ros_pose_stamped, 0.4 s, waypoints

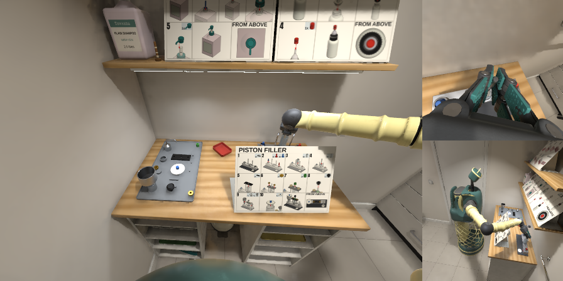R 853 -436 174, 62 -37 -69, -51 -86 1, 9. Base. Camera 137 1 642, 79 2 -61, 3 -100 0
pose: {position: {x: 0.8534, y: -0.4358, z: 0.1743}, orientation: {x: 0.888, y: -0.242, z: 0.377, w: 0.106}}
gripper: {position: 0.0087}
base: {forward: 0.0000, left: 0.0000, turn_left: 0.000}

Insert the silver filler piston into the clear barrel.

pose: {position: {x: 0.8532, y: -0.4355, z: 0.1720}, orientation: {x: 0.888, y: -0.243, z: 0.377, w: 0.104}}
gripper: {position: 0.0229}
